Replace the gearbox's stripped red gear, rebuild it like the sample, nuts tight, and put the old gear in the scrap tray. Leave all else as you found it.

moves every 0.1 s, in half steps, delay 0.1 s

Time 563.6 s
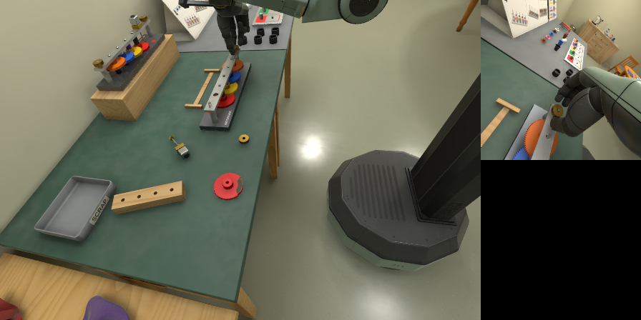C551 R480598451499600500528500596035t518528648i531582649m508583649r487549576e559557406

R502500501502422501500
R500498500501420503500t501500500
R500498500499422502500
R500500500500426500500
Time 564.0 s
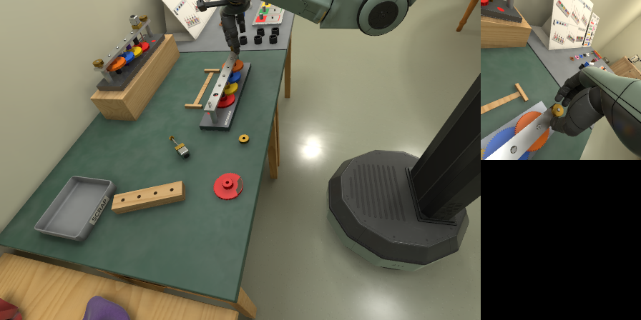C551 R480598452500600500473500596035t519529648i531583650m508583650r487549580e572566406

R500500500500428500500
R500500500499430502500
R500500500499432502500
R499500502499432502500
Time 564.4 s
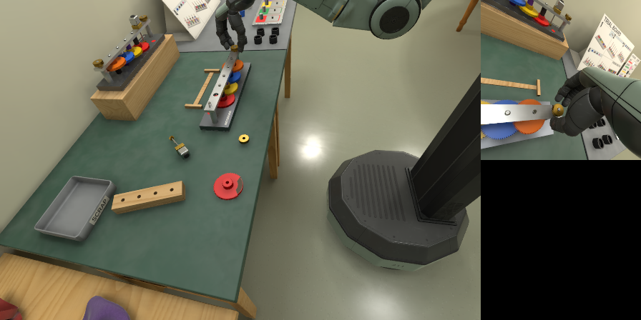C551 R480598452501600500426501567035t519529648i531583650m508583650r487549580e581570409

R501500503499430502500
R501498503499430502500
R500498500499430502500
R500498500497430501500
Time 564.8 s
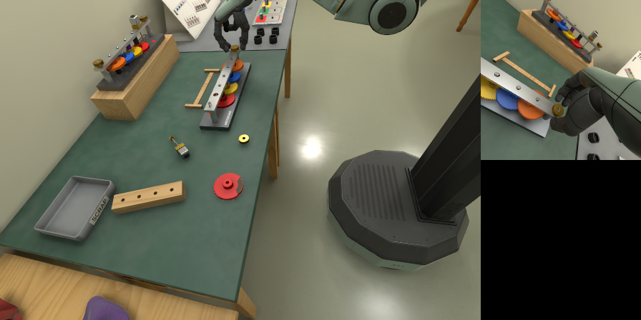C551 R480598452501600500402501520035t519529648i531583650m508583650r487549580e582570414

R500498500497428501500
R499498502499424502500
R499500502498424499500
R500498500498424499500
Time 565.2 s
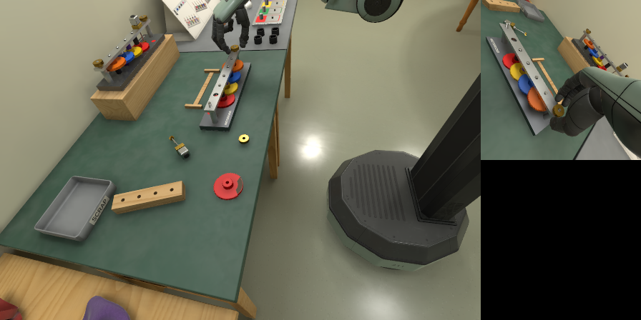C551 R480598452500600501407500464035t519529648i531583650m508583650r487549580e576565423

R500498500498422499500
R500498500498422499500
R500496500498428499500
R499496502500436500500
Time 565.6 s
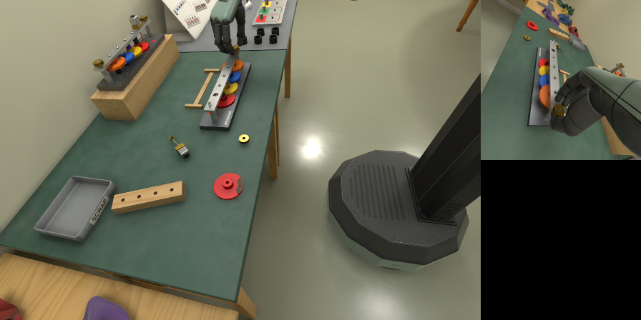C551 R479598452500600501443501418035t519529648i531583650m508583650r487549580e564553433

R497498501500442500500
R498498499501450498500
R500498500501474498500
hold
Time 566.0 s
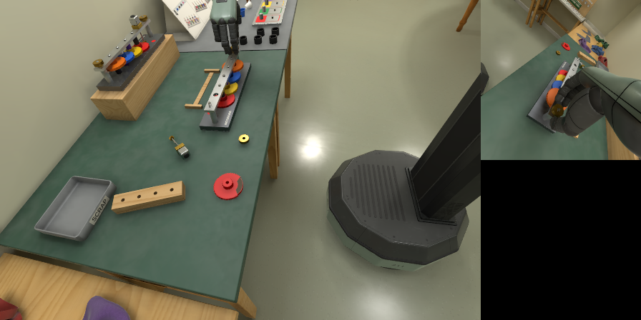C551 R479598452500600501485501401035t519529648i531583650m508583650r487549580e552539437

R502500501500500500500
Ri500499500m500499500
Rt500503501i500495500m500495500
Rt500504501i500494500m500494500
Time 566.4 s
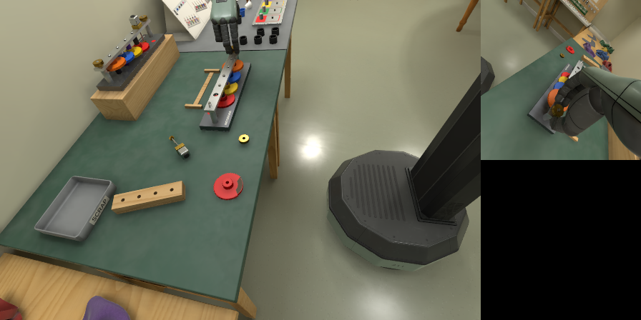C551 R479598452500600501488501401035t519529648i531583650m508583650r487549580e552537438

Rt500505500i500494500m500494500
Rt500506500i500494500m500494500
Rt500506500i500494500m500494500
Rt500505500i500494500m500499500
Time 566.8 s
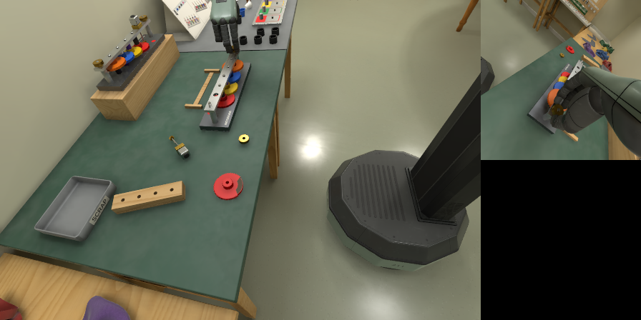C551 R479598452500600501488501401023t520534649i531576650m508576650r487549580e552537438

Rt500504499i500498499m500497499
R500500500t500509497i499496498m500495497r500500498
Rt501510497m500494497r500500496
Rt501511497i499494498m500493497
R500498500500518500500m499494498r500500496
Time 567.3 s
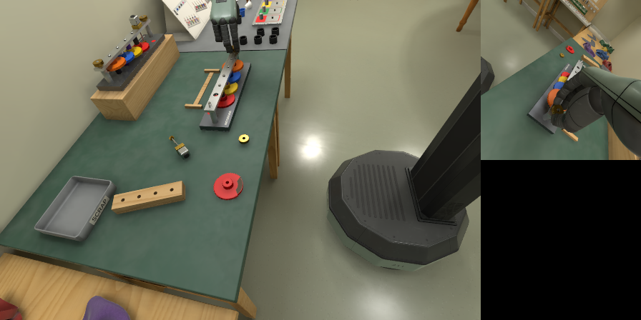C551 R479598452500600501488501401019t520535649i531574650m508574650r487549578e552537438

R500498500500542500500r500500497
R500498500499556502500r500500497
R500500500499562502500t501512497i499494499m500494498r500501497
R500500500500568500500t501514496i498493498m500494498r500501497
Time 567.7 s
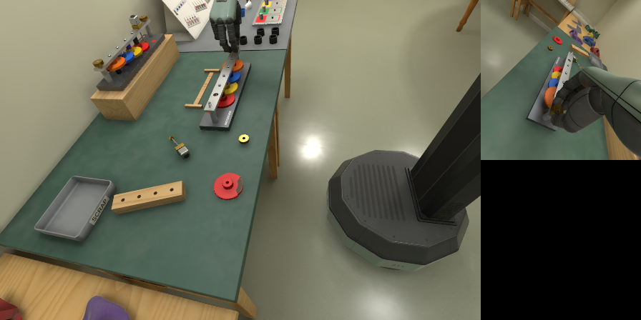C551 R479598452500600501461501408019t519536649i531573650m508573650r487549573e559546435

R500500500500576500500m500493498r500501497
R501500498499578502500r500501497
R501500498499576502500
R500500500500576500500
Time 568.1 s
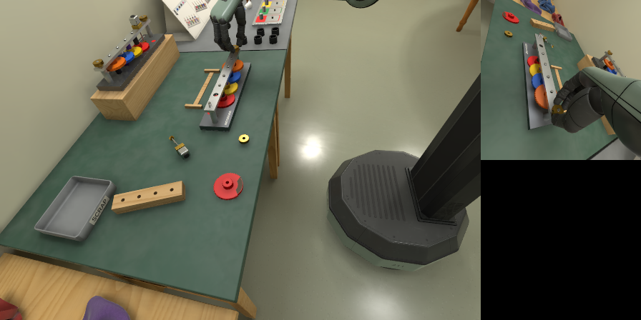C551 R479598452501600500418500443018t519536649i531573650m508573650r487550570e572560428

R500500500500574500500t503514497i499493498m500493497r499501499
R500500500502572501500
R500500500502572501500
R498500499500570500500
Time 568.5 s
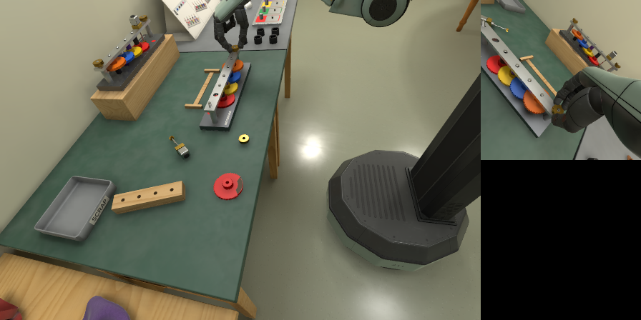C551 R480598452500600499400500497018t519536649i531573650m508573650r486551568e581568418

R498500499501568498500
R498500499501568498500
R498500499501570498500
R498500499501570498500
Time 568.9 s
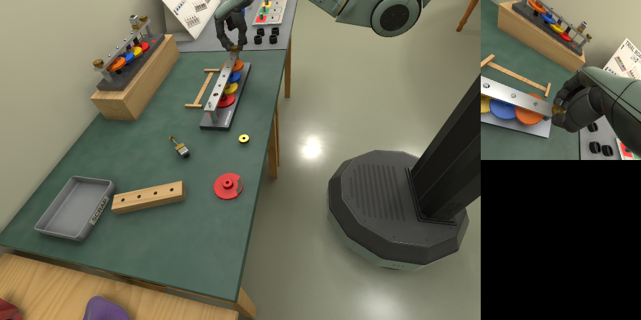C551 R480598452500600499413500549018t519536649i531573650m508573650r486551568e583571411

R498500499501568498500
R500500500501570498500
R500500500501574498500
R500500500501576498500t506515496
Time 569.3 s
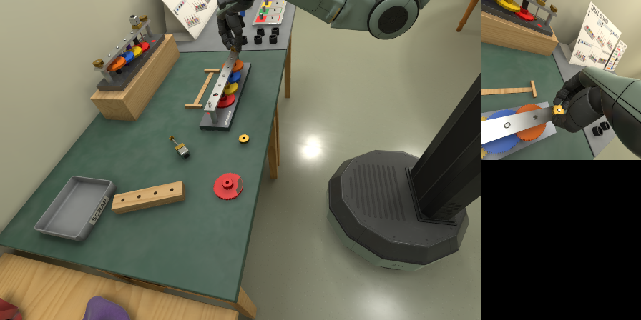C551 R480598451499600499450500587018t517536649i531572650m508574650r486551568e577569407

R500500500501578498500
R502500501498582499500t509515496
R503500499498578499500
R500500500500488500500t511515496m499491496
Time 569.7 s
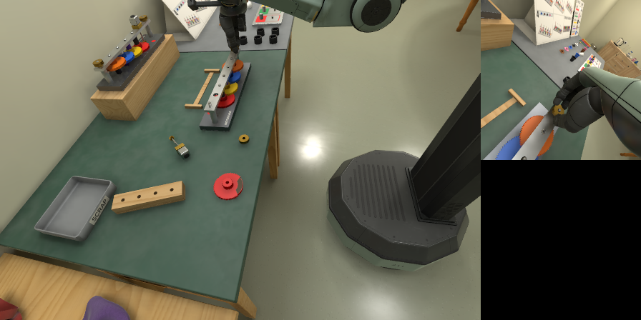C551 R480598451498600500508501600018t514536649i531572650m508575651r486551568e564561405

hold
hold
Ri498491497m500496498
hold
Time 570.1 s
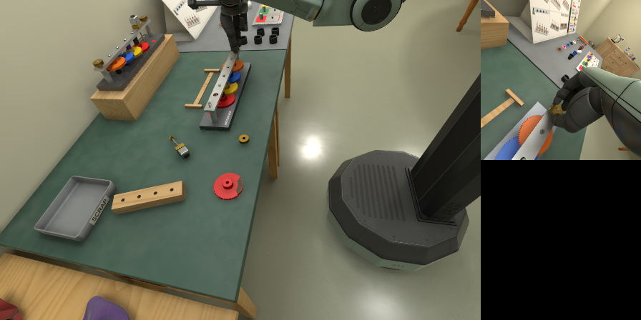C551 R481598451498600499504501600018t519536649i531574650m508571649r486551568e565562405

Rt507517496i498490497m500495499
Rt508525492i498486495m500491497
Rt508527491i497485495m500490496
R493500500500504500500t508528491
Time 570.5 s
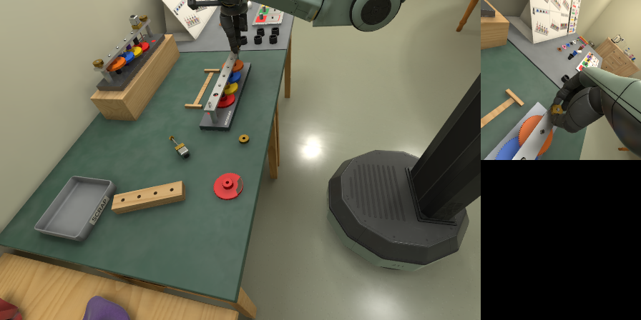C551 R480598451499600500504501600018t519536649i531574650m508571650r486551568e565562405

R493500500500508500500i497485495
R493500500499510502500
R493500500499510502500
R496500499500510500500
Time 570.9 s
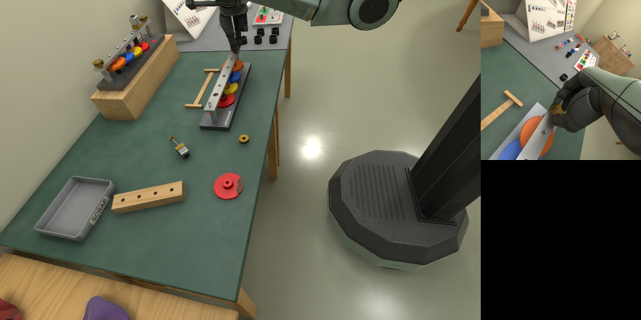C551 R480598451499600500510501600017t518536649i531574650m508571649r486551568e564561405

R496500499500510500500
R494500501499510502500
R496500502499510502500
R497500501500508500500t511527491
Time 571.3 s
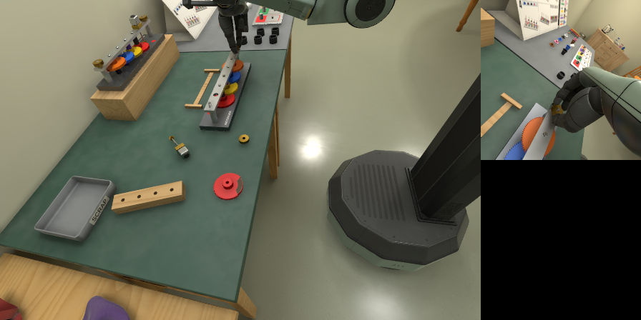C551 R480598451498600500518501598017t517536649i531573650m508572650r486551568e562559405

R497502501500506500500
R496502502500504500500
Rt512527491i497485495
R497500501500504500500
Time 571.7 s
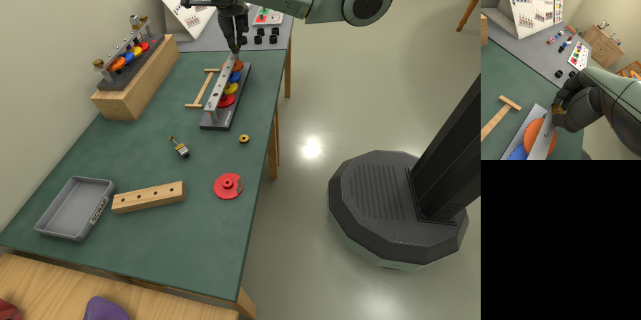C551 R480598451499600500523501597017t517536649i531573650m508572650r486551568e560558406

hold
R497500501499504502500
hold
R498500499500504500500t505528490
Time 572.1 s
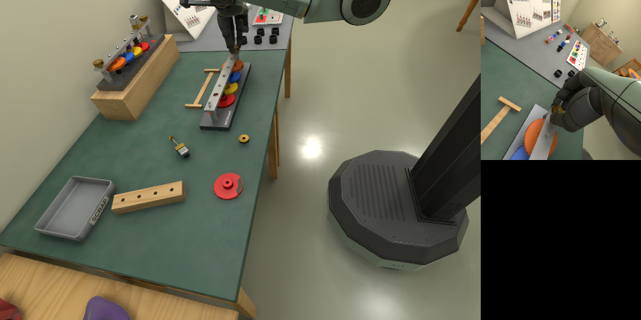C551 R480598451498600500526501597017t523536649i531572650m508572650r486551568e559558406

R498500499500504500500
R497500501500504500500
R500500500500504500500
R500500500500508500500
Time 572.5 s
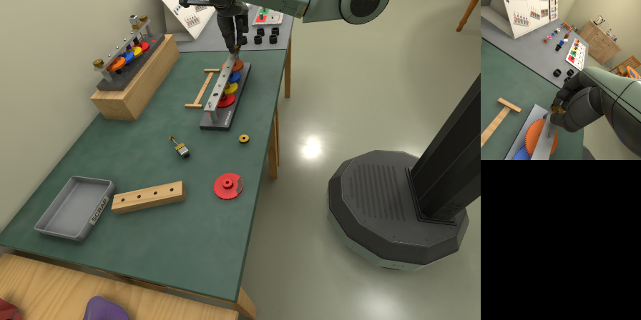C551 R480598451498600500528501596017t522536649i531572650m508572650r486551568e559557406

R499500502500510500500
R500500500500512500500t505527491
R500500500500512500500
hold
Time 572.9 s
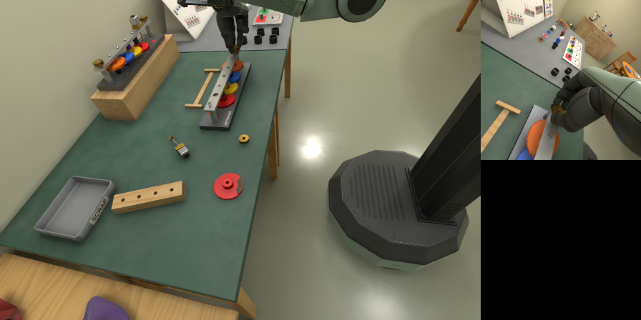C551 R480598451498600500534500594017t521537649i531572650m508573650r486551568e557555406

R500500500
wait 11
Rt503515496i498493498m500493498
Rt500501500i500499500m500499500
Rt500499500i500501500m500501500
hold
Rt501500500i500501500m500501500
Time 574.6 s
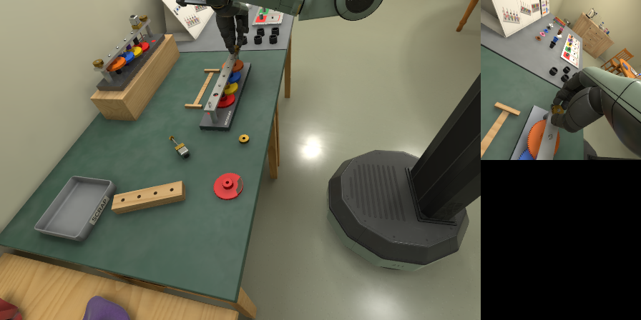C551 R480598451498600500537500593021t519534649i531573650m508575650r486551568e556555406

Rt501500500i500501500m500501500
Rt501496500i500504500m500505500
Rt500493499i499510499m500509499r500498505
Ri499510499r501497508
Rt500498500i500506500m500504500r501497508
Ri500501500r501499506
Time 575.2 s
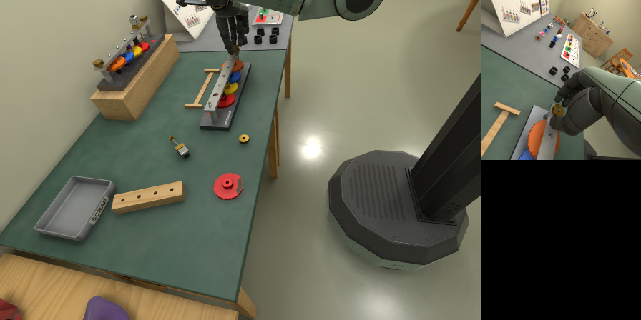C551 R480598451498600500537501593035t520528648i531582650m508583650r486549572e556555406

Rr500500504
Rt500501500i500499500
Rr500500502
hold
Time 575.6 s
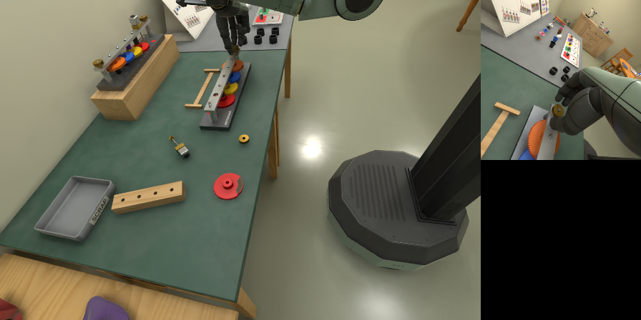C551 R480598451498600500537501593036t520529649i531583650m508584650r487548579e556555406

hold
R500492500
R500482500
R501472496
R500468488500498500500
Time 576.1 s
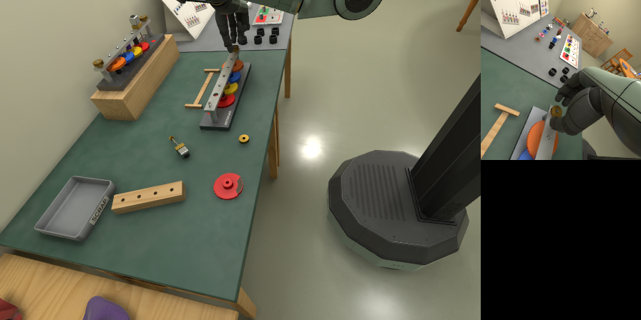C551 R480595451498600500537501593036t520529649i531583650m508584650r487548580e556554406

R503474478500486500500
R504486464500474500500
R507494457500470500500
R506498454500470500500
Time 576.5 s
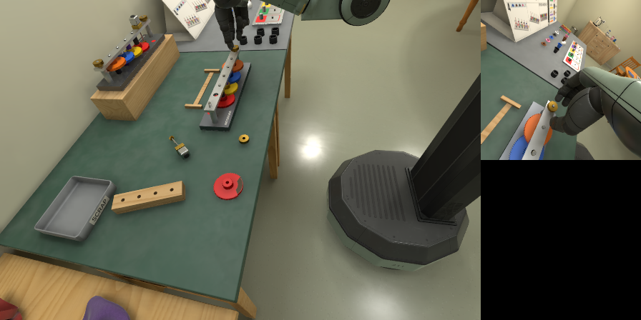C551 R480590445498600500524501597036t520529649i531583650m508584650r487548580e558557404

R503500454500470500500
R502498453498470499500
R504498453498470499500
R506500454500470500500
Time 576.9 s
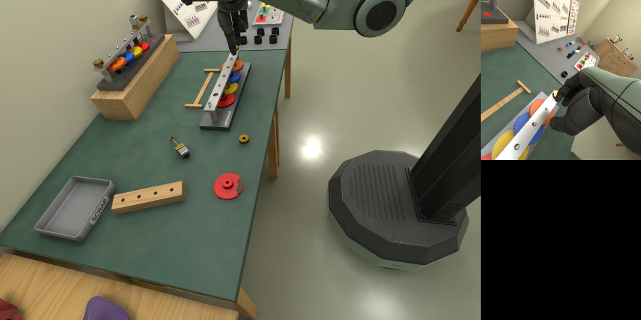C551 R481590435498600499501501600036t520529649i531583650m508584650r487548580e565562399

R506502454500470500500
R504500453500470500500
R503502454500470500500
R503504454500470500500
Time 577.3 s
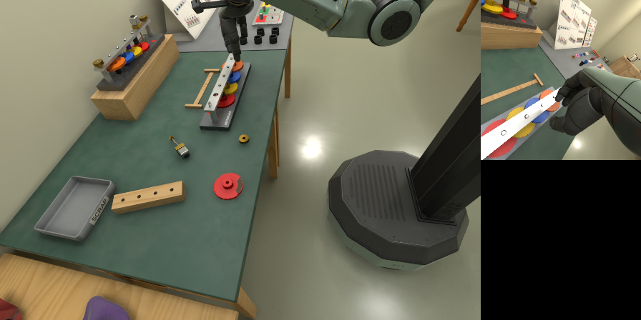C551 R482590424499600500477500597036t520529649i531583650m508584650r487548580e571566395

R505502456500470500500
R505500456498470499500
R505498456498470499500
R503498454500470500500
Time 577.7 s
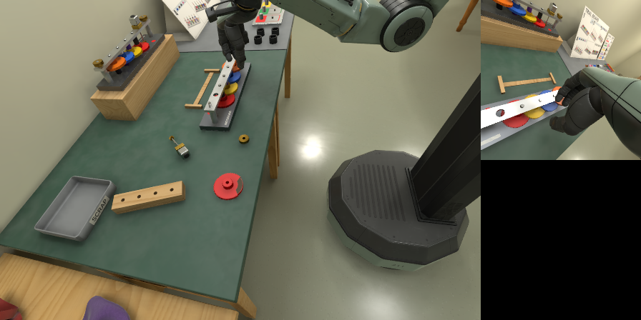C551 R483590414500600499455500589036t520529649i531583650m508584650r487548580e577570393

R505500456500470500500
R507502457498470499500
R504504450497470501500
R503508447499472502500
